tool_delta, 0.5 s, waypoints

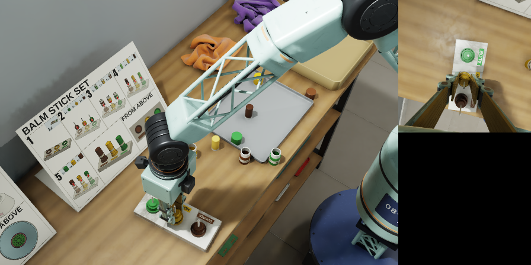R -63 1128 553, 0 100 0, 49 0 87, 31. Camera 1194, 0 81 58, 100 -1 0

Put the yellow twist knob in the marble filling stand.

R500500508500500500469
